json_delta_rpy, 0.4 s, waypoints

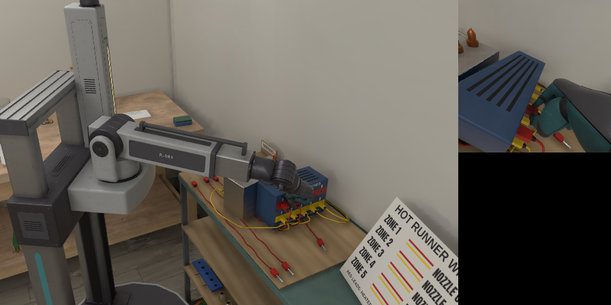R 657 26 972, -16 22 -96, 81 59 0, 0, tips 12 43 119, 15 67 123, 7 32 70, -8 28 64, -17 31 56. Base. Camera 555 -1292 1884, -8 87 -48, 99 10 1

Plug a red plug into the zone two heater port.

{"arm": {"position": {"x": 4.3, "y": -2.7, "z": 0.4}, "rotation": {"roll": 0.3, "pitch": 0.3, "yaw": 0.5}, "thumb": {"thumb_x": 11.0, "thumb_y": 31.0, "thumb_z": -20.0}, "index": {"index_x": 10.0, "index_y": -47.0, "index_z": -24.0}, "middle": {"middle_x": -0.1, "middle_y": -0.2, "middle_z": 0.5}, "ring": {"ring_x": -0.2, "ring_y": 0.1, "ring_z": -1.2}, "little": {"little_x": 0.1, "little_y": 0.1, "little_z": 1.2}}, "base": {"forward": 0.0, "left": 0.2, "turn_left": 0.0}}
